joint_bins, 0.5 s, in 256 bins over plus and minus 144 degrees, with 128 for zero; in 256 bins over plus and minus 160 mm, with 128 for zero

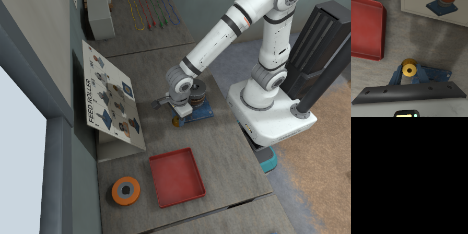R joints -3 14 116 0 50 -5, 498 26 94, -1 0 -100, 15 -99 0, 37. Torso joints 430. Base. Camera 709 458 806, -24 -52 -82, -91 40 1

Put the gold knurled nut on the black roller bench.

126 135 128 128 121 142 65 128 128 128 128
